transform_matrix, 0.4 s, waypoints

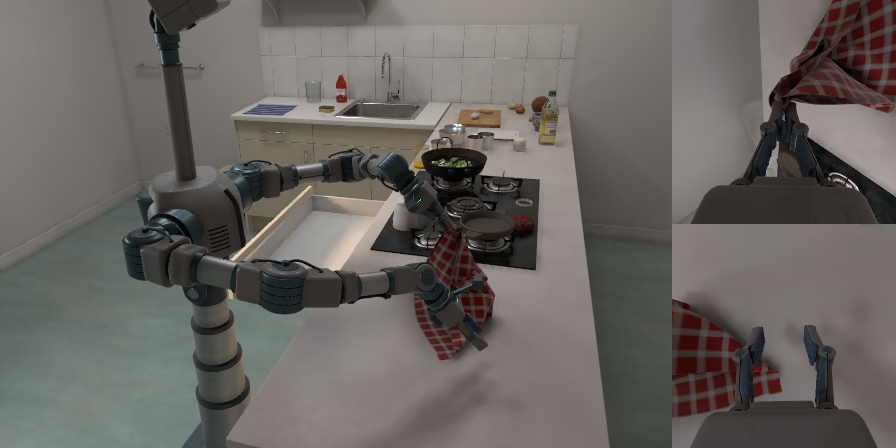R 744 1 986, 63 20 -75, 31 -95 0, 50. L 630 231 1154, 71 0 -71, -70 -3 -71, 3. Base. Camera 823 -1125 1792, -32 85 -42, 94 34 -4
right matrix: 0.711 0.307 0.632 0.744 0.231 -0.952 0.202 0.001 0.664 0.003 -0.748 0.986; gripper: 0.050
left matrix: 0.022 -0.705 0.709 0.630 -1.000 -0.032 -0.001 0.231 0.023 -0.709 -0.705 1.154; gripper: 0.003
base: 0.000 0.000 0.000

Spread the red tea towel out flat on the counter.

right matrix: 0.711 0.308 0.633 0.741 0.231 -0.951 0.203 0.010 0.665 0.002 -0.747 0.983
left matrix: 0.069 -0.698 0.713 0.626 -0.996 -0.091 0.006 0.239 0.061 -0.710 -0.702 1.159; gripper: 0.000
